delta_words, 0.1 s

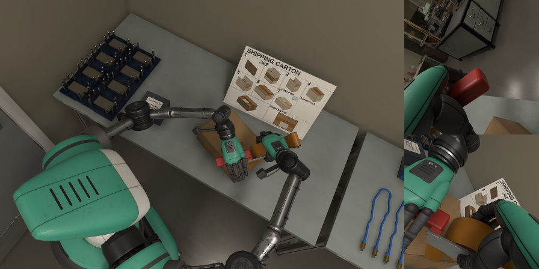R 305 1025 417, 1 98 19, -32 -17 93, 48, tips 15 15 124, 21 78 126, 4 79 125, -12 77 122, -27 76 109. L 202 1109 381, 29 95 -14, -16 19 97, 96, tips 14 29 115, 21 -106 124, 4 -106 125, -12 -107 121, -28 -105 102. Base. Camera 2122, 7 91 42, 100 -8 0

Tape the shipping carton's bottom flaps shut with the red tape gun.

R left 1 up 2 tipaway 0 close 15t502532492i500481496m500494499r500496499l500499500 L right 1 down 4 near 1 tipaway 0t499501499m500500500r500500500 B500500500
